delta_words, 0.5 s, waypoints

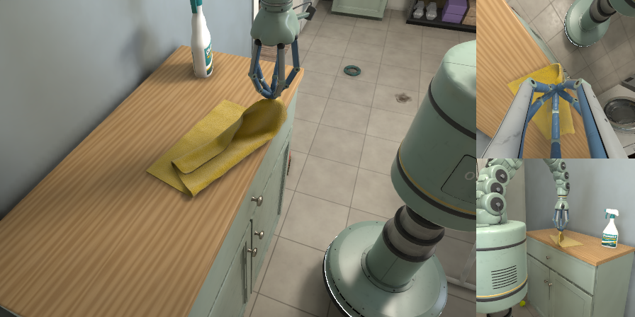R 66 454 625, 0 100 0, -38 0 -93, 5, tips 0 -6 192, 5 -2 190, 6 8 189, -5 7 191, -4 -1 192. Camera 1484, -2 74 68, 100 3 0

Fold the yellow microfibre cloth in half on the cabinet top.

R left 60 down 10 away 40 ccw 1 open 2t500518492i482506491m491487493r512484490l521507489
